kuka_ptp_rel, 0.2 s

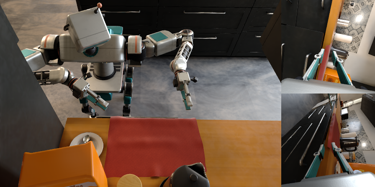R joints 151 27 -86 122 -145 48 -40, 651 123 930, 47 82 -32, 16 28 95, 30. L joints 137 119 -81 140 41 -37 -15, 630 563 916, 98 13 -15, 15 2 99, 32. Torso joints 16. Camera 1275 317 1791, -63 -1 -77, -1 100 0

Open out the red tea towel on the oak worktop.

R: PTP_REL {A1 -2.12, A2 -1.43, A3 -0.84, A4 -1.81, A5 -2.22, A6 -0.80, A7 0.09}
R: GRIP(35.7)
L: PTP_REL {A1 0.63, A2 -3.18, A3 -2.34, A4 -2.35, A5 -2.84, A6 -0.47, A7 1.68}
L: GRIP(39.9)
